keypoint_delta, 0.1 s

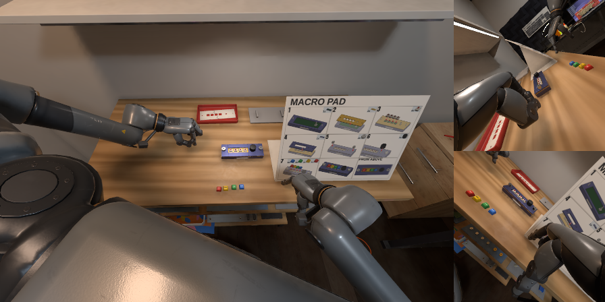R 212 543 188, 1 100 -5, -16 5 99, 69, tips 17 -12 122, 29 104 124, 6 44 77, -13 40 67. L -117 538 407, 40 91 4, -91 41 -10, 0, tips 34 -48 86, 23 -37 119, 6 -44 75, -13 -40 67. Head 22 56. Camera 597, 0 83 56, 100 0 0

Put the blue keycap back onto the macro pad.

R496500501497500504501500496t500503501i499496501m500500497r500499499 L500500500t491502495i501490505m500500500r500500500
